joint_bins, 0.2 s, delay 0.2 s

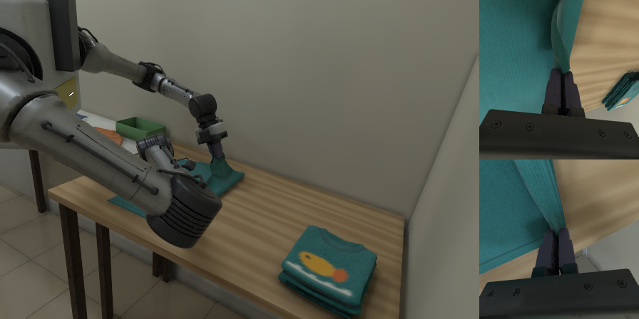R joints 61 16 -101 120 41 -110 53, 348 -37 49, 34 -27 -90, 71 -56 44, 5. L joints 56 57 -74 117 59 -62 112, 492 228 105, 34 -27 -90, 71 -56 44, 3. Torso joints 354. Base. Camera 332 -771 533, 22 89 -40, 98 -18 12

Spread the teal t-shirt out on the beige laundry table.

132 117 114 124 125 121 140 19 113 137 128 130 110 154 132 0 128 128 128 128
